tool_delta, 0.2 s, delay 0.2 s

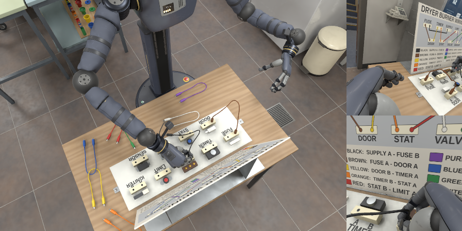R 28 1077 367, 57 77 30, 48 -1 -88, 0, tips 12 41 123, 17 49 123, 6 45 63, -10 43 56, -22 42 51. L 381 991 691, -76 59 -27, -27 9 96, 96, tips 15 12 123, 21 -106 124, 4 -106 125, -13 -107 122, -28 -104 102. Camera 1131, -4 89 46, 100 4 0

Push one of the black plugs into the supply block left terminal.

R495501498500500500500t504514495i503489495m500500500r500500500l500500500 L500499501500500500500
